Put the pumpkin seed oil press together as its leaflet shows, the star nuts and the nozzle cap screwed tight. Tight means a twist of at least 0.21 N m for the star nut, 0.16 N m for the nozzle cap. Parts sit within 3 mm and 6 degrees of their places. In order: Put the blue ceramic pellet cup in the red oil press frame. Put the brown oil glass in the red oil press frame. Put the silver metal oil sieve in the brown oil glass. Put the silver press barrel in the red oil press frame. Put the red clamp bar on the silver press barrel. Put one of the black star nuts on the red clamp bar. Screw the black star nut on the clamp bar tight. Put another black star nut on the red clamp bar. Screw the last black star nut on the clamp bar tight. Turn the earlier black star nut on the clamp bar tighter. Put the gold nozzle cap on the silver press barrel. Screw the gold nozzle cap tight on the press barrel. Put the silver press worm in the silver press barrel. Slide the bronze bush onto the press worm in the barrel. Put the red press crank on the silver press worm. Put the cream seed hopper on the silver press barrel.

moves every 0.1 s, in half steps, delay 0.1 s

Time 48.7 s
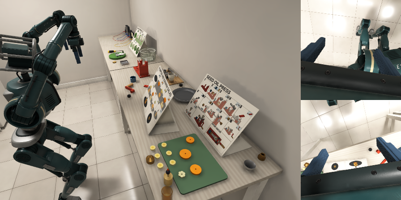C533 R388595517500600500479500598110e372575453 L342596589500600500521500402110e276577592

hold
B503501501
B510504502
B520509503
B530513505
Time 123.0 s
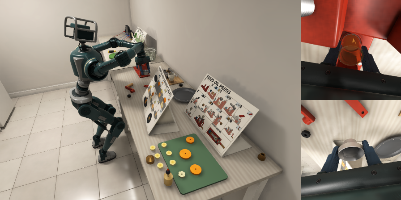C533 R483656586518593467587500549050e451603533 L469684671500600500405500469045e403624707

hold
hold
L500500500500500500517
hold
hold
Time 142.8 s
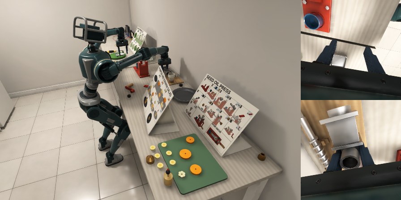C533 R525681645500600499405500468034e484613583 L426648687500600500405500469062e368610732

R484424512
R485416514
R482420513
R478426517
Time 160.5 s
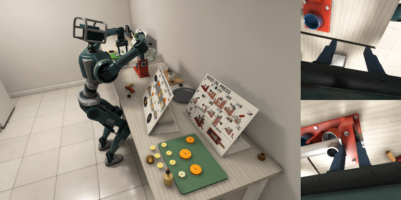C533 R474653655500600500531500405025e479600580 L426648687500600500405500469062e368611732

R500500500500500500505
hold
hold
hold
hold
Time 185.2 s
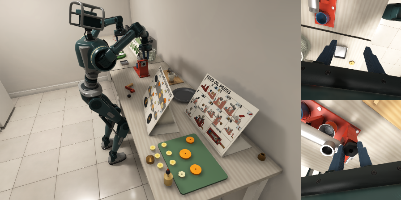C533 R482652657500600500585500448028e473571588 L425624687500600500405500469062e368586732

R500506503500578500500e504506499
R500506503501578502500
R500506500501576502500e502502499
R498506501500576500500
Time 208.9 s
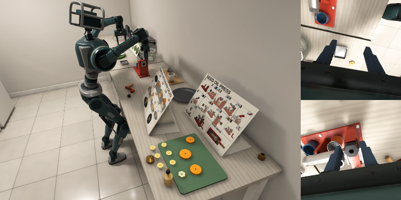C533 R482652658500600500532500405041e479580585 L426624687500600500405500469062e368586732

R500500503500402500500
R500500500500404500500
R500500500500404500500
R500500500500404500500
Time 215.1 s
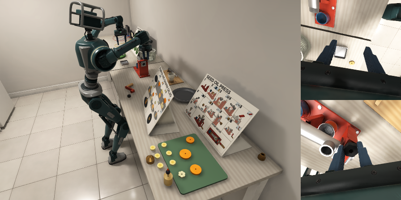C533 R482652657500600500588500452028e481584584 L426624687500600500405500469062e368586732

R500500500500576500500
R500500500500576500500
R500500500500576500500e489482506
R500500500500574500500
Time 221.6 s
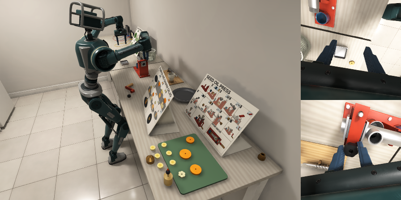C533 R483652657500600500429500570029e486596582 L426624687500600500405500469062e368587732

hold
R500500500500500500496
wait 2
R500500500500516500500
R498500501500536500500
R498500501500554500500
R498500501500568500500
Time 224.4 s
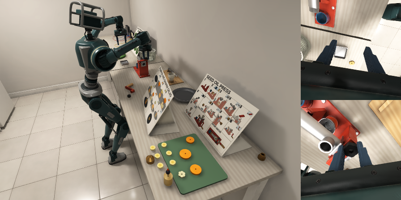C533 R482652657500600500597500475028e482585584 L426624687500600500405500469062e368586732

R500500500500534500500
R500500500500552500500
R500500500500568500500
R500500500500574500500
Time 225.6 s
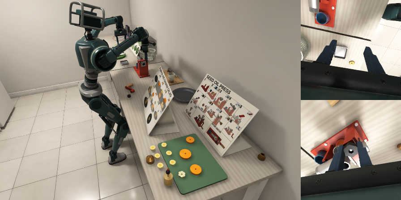C533 R482653658500600500491500400028e478578585 L426624687500600500405500469062e368586732

R498500501500574500500
R498500501500574500500
R498500501500576500500e483480510
R498500501500576500500
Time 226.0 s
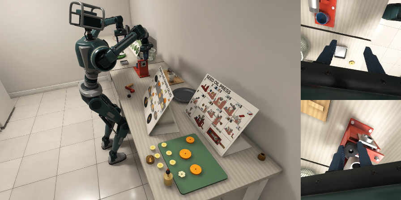C533 R482653658500600500444500417028e476574586 L426624687500600500405500469062e368586732

R498500501500572500500
R500500503500558500500
R500500503500542500500
R500500503500522500500
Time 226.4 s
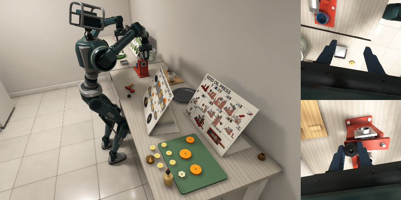C533 R483653658500600500407500464028e472571588 L426624687500600500405500469062e368587732

hold
hold
R500500503500500500514
R500500503500500500513
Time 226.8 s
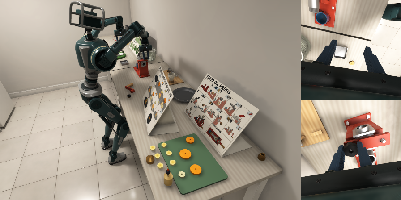C533 R483653658500600500404500474028e472570588 L426624687500600500405500469062e368587732

hold
hold
hold
hold
hold
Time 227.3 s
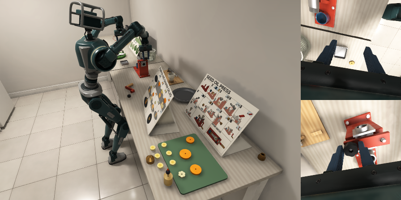C533 R483653658500600500403500474038e472570589 L426624687500600500405500469062e368587732

hold
hold
hold
R500500500500478500500
R500500500500454500500
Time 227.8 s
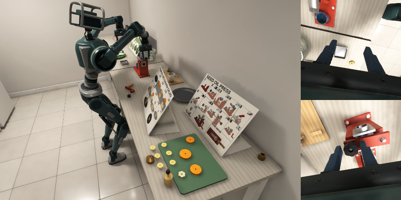C533 R483653658500600500404500472041e472570589 L426624687500600500405500469062e368587732

R502500499500430500500
R502500499500412500500
R500500500500406500500
R500500500500404500500
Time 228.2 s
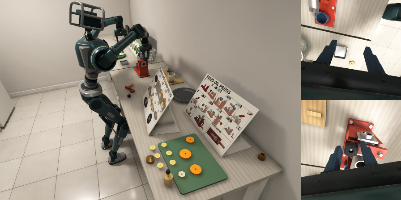C533 R482653658500600500435500424041e475573587 L426624687500600500405500469062e368587732

R500500500500402500500
R500500500500404500500
R500500500500404500500e510514497
R498500501500402500500
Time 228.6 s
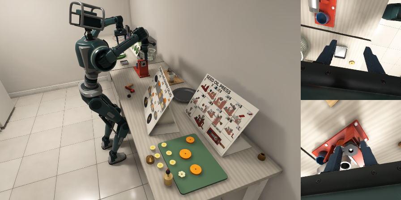C533 R482653658500600500504500400041e479579585 L426624687500600500405500469062e368587732

R500500503500404500500
R501502502500404500500
R500500500500404500500
R500500500500402500500
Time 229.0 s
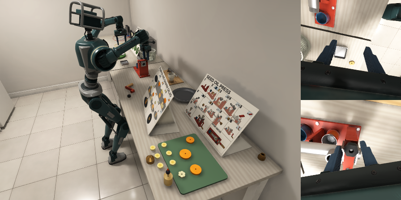C533 R482653658500600500564500423041e481582584 L426624687500600500405500469062e368586732

R500500500500402500500
R500500500500402500500e505512496
R497500500500404500500
R498500501500404500500
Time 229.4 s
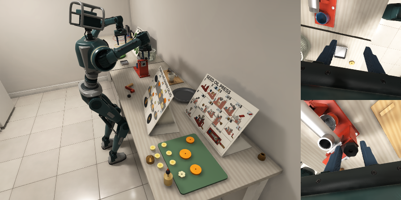C533 R482653657500600500599500487041e483586584 L426624687500600500405500469062e368586732

R500500500500402500500
R500500500500404500500
R499500498500402500500
R499500498500404500500e503508498
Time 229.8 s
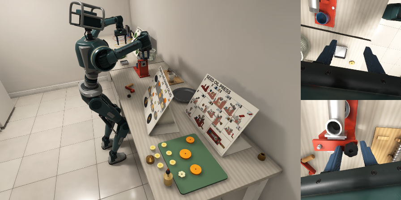C533 R482652657500600500581500558041e484590583 L426624687500600500405500469062e368586732

R500500500500404500500
R500500500500402500500
R500500500500404500500
R499500498500404500500
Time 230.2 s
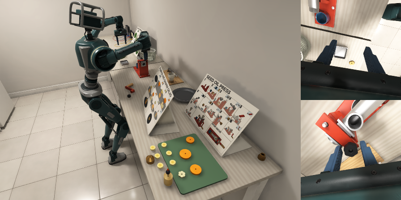C533 R482652657500600500511500599041e485593582 L426624687500600500405500469062e368587732

R500500500500404500500
R502500499498406501500e501506502
R502500499500424500500
R500500500500444500500
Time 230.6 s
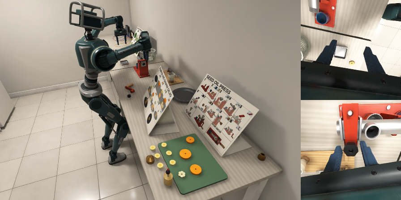C533 R483652657500600500449500586041e486595582 L426624687500600500405500469062e368586732

R500500500500470500500
R500500500
hold
hold
R500500500500500500496
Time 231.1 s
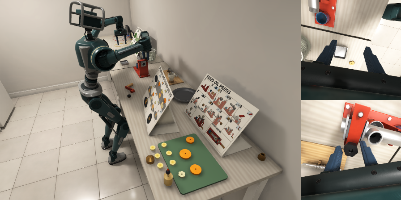C533 R483652657500600500429500570041e486596582 L426624687500600500405500469062e368586732

hold
R500500500500500500496
R500500500500500500496
R500500500500500500496
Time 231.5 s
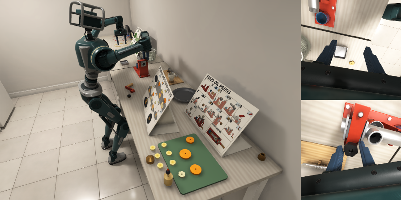C533 R483652657500600500429500570033e486596582 L426624687500600500405500469062e368586732

R500500500500500500496
R500500500500500500496
R500500500500500500496
hold
R500500500500500500496
hold
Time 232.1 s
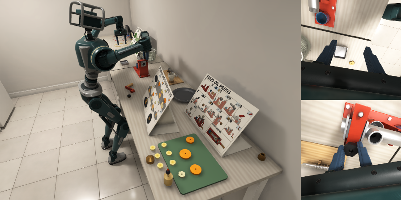C533 R483652657500600500429500570028e486596582 L426624687500600500405500469062e368586732

hold
R500500500500516500500
R500500500500536500500
R500500500500554500500
R500500500500568500500
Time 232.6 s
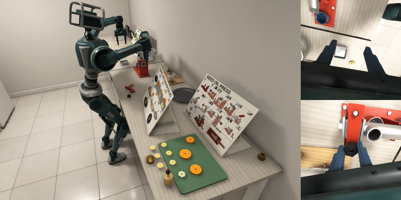C533 R483652657500600500439500579028e486596582 L426624687500600500405500469062e368586732

R500500500500574500500
R498500501500574500500e497486502
R498500501500576500500
R500500500500576500500
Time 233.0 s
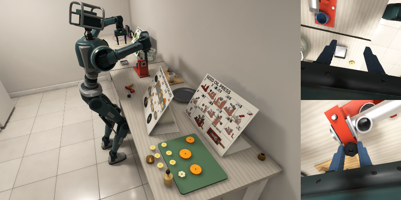C533 R483652657500600500488500599028e485594582 L426624687500600500405500469062e368586732

R500500500500574500500
R500500500500576500500
R500500500500576500500
R500500500500576500500e492486503
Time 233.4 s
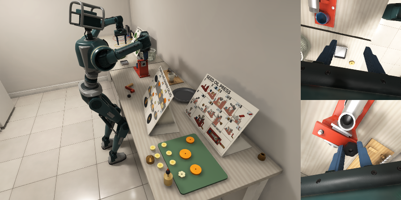C533 R482652657500600500551500586028e485592582 L426624687500600500405500469062e368586732

R500500500500576500500
R500500500500576500500
R500500500500576500500
R500500500500576500500
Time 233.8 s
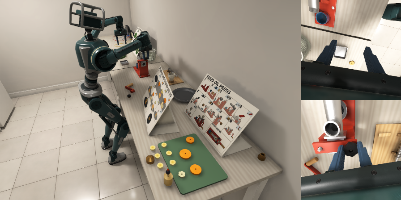C533 R482652657500600500587500550028e484589583 L426624687500600500405500469062e368587732

R500500500500576500500
R500500500500574500500e495484504
R500500500500560500500
R500500500500542500500
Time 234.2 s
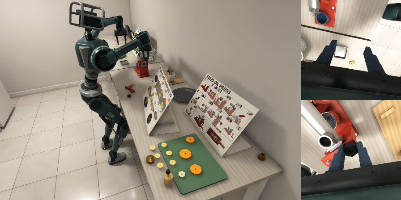C533 R482652657500600500599500489028e483587583 L426624687500600500405500469062e368587732

R500500500500522500500
R500500500500508500500
hold
hold
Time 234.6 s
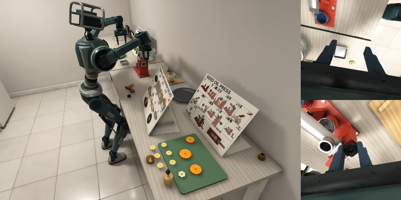C533 R482652657500600500597500475028e482586583 L426624687500600500405500469062e368586732

R500500500500516500500
R500500500500534500500
R500500500500554500500
R500500500500570500500
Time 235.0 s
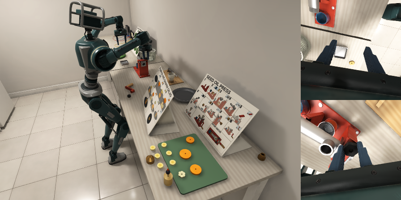C533 R482652657500600500593500463028e482585584 L426624687500600500405500469062e368586732

R500500500500576500500
R500500500500576500500e490482503
R500500500500576500506
R500500500500576500500
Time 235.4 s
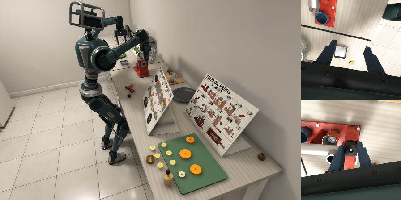C533 R482652658500600500554500416028e481582584 L426624687500600500405500469062e368587732

R500500500500576500500
R498502501500576500500
R498500501500576500500
R498500501500576500500
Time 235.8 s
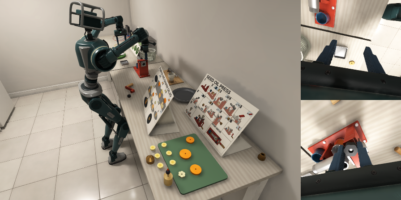C533 R482653658500600500499500400028e479579585 L426624687500600500405500469062e368587732

R500500500500578500500e488478507
R500500500500578500500
R500500500500578500500
R499500498500576500500
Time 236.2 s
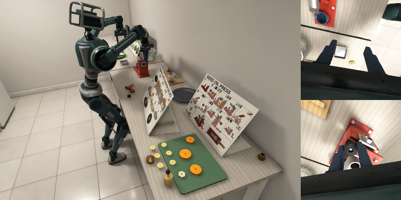C533 R482653658500600500444500417028e476575586 L426624687500600500405500469062e368586732

R500500497500576500500
R500500497500574500500
R500500497500560500500
R500500500500542500500
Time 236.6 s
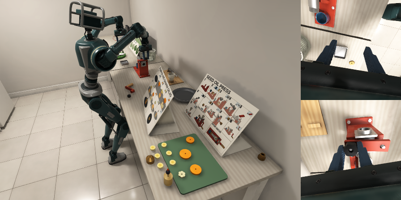C533 R482653658500600500411500454028e474572587 L426624687500600500405500469062e368586732

R498500501500524500500
hold
hold
R500500500500484500504
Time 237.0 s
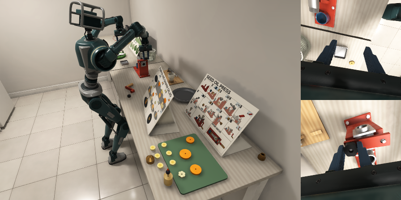C533 R483653658500600500404500473028e473570588 L426624687500600500405500469062e368586732

R500500500500466500500
R500500500500446500500
R500500500500428500500
R500500500500422500500
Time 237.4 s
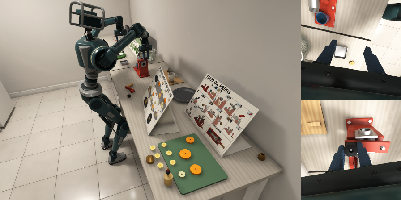C533 R483653658500600500417500445027e474572587 L426624687500600500405500469062e368586732

R500500500500422500500
R498500501500424500500
R498500501500424500500
R498500501500422500500
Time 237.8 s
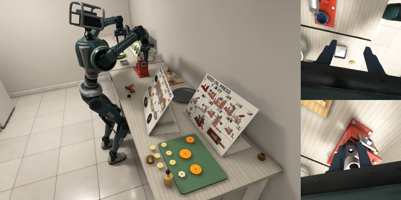C533 R482653658500600500461500408027e477576585 L426624687500600500405500469062e368586732

R498500501500422500500
R498500501500422500500e504512499
R498500501500424500500
R498500501500422500500
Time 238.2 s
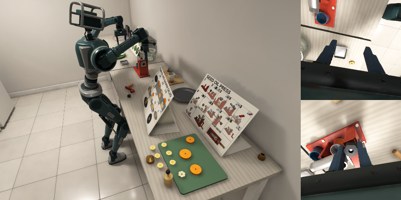C533 R482653658500600500513500401027e479580585 L426624687500600500405500469062e368587732

R498500501500424500500
R498500501500424500500
R498500501500422500500
R498500501500424500500
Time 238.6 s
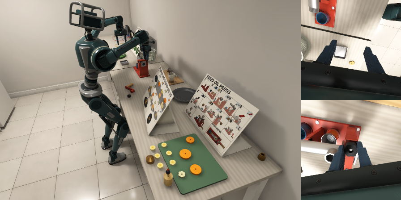C533 R482653658500600500566500425027e481583584 L426624687500600500405500469062e368587732

R498500501500424500500
R498500501500424500500e503506500
R498500501500424500500
R498500501500422500500
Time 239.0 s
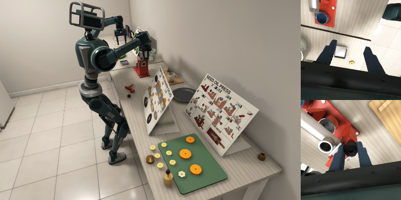C533 R482652657500600500598500481027e482586583 L426624687500600500405500469062e368587732

R498500501500422500500
R498500501500424500500
R498500501500424500500
R497500500500422500500
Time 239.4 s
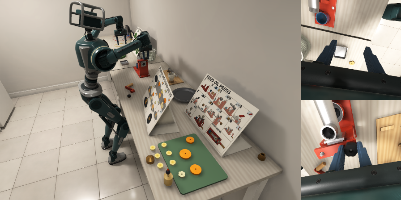C533 R482652657500600500592500540027e484589583 L426624687500600500405500469062e368587732

R497500500500424500500
R497500500500424500500
R499500498500424500500e502504499
R500500500502424499500
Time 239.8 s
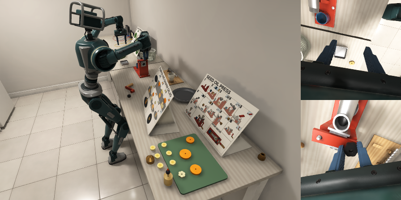C533 R482652657500600500554500584027e485592583 L426624687500600500405500469062e368587732

R500500500502422499500
R500500500500424500500
R499500498500424500500
R499500498500424500500
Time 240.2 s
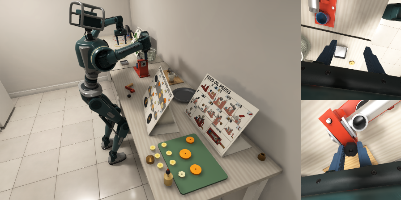C533 R483652657500600500505500600027e485593583 L426624687500600500405500469062e368587732

R499500498500422500500
R500500500500424500500e502504499
R500500500500424500500
R500500500501424502500
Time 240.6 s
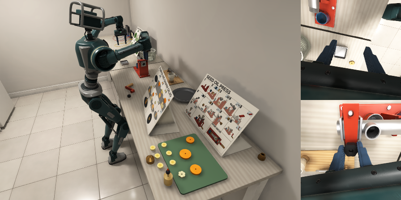C533 R483652657500600500449500586027e486595582 L426624687500600500405500469062e368586732

R499500498501426502500
R499500498500440500500
R500500500500456500500
R500500500500476500500
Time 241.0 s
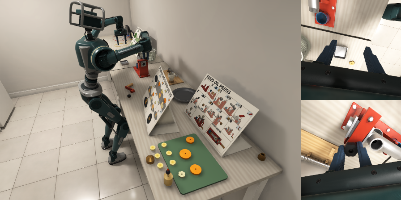C533 R483652658500600500410500544027e486597582 L426624687500600500405500469062e368586732

hold
hold
R500500500501500502515
hold
